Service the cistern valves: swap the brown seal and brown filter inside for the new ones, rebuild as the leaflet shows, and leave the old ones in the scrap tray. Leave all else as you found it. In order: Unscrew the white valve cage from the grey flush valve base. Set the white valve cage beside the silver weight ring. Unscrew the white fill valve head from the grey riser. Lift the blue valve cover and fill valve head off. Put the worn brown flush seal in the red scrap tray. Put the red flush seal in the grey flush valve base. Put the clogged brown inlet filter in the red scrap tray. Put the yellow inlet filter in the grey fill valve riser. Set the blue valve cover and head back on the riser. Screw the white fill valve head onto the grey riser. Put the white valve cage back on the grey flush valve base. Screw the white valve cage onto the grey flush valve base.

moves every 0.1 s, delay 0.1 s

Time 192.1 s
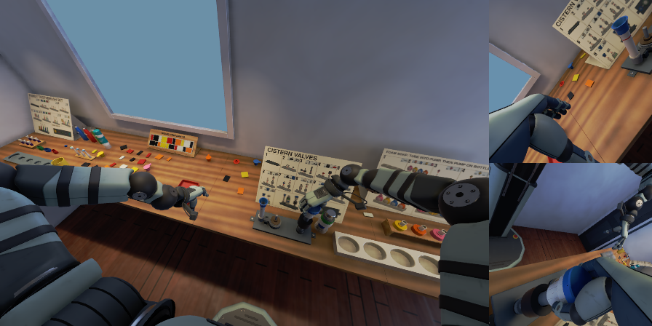C544 R561640330500600500401500484029t512518604i518561605m503560605r490556602e584550279 L454638337500600499463500407081t513510603i518411604m503411605r489410602e391549290 E516544

R500500498500494500500t501500500i501500500m500501500
R501500498500495500500t501500500i501501500r500501500
Rt501500500i500501500m500501500r500502500
R501500498t500500499i500501500m500501500
Rt500498500i500502500m500503500r500503500
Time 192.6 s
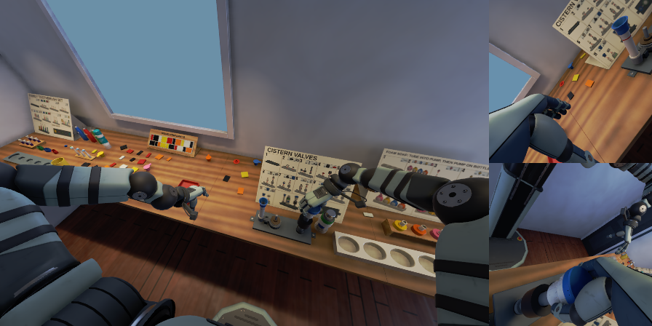C544 R561640330500600500403500478033t512516604i518563605m503561605r490557602e584551280 L454638337500600499463500407081t513510603i518411604m503411605r489410602e391549290 E516544

Rt500494500i500506500m500507500r500508500
R500500499t501489500i500511499m500510500r500513500
Rt501487500i499514499m500512500r500514500
Rt501488500i500512500m501512500r500515500
R500494498t500492500m501509500r500512500
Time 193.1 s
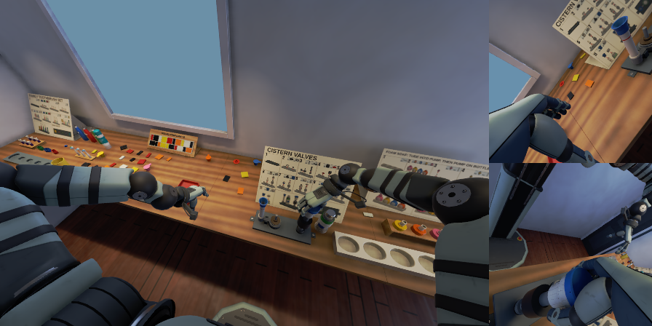C544 R561640330500600499402500478054t512506604i518574605m503571605r489569602e584551280 L454638337500600499463500407081t513510603i518411604m503411605r489410602e391549290 E516544

R501488498
R501483499r500503500
R500481499m500501500
R500483499
R501487499500502500500
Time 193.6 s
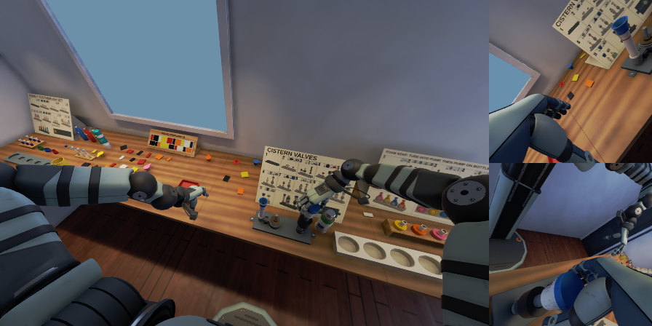C544 R561634330500600500402500478070t512498604i518581605m504580605r489581602e584548278 L454638337500600499463500407081t513510603i518411604m503411605r489410602e391549290 E516544

R501493498500521500500
R500497498500543500500
R501499497500555500500e520476472
R501499497500557500500
R501499498500557500500
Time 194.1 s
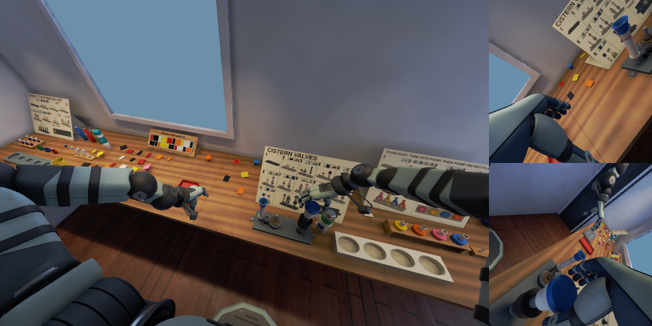C544 R560631330500600499404500529070t512498604i518581605m504580605r489581602e589538269 L454638337500600499463500407081t513510603i518411604m503411605r489410602e391549290 E516544

R500499500501554499500t500503500i500498500m500498500r500498500
R500499500501536499500t500507500i500495500m500495500r500495500
R500499500501515500500t500510500i500492500m500492500r500492500
Rt500511500i500490500m500490500r500490500
R501499500t500506500i500494500m500495500r500495500
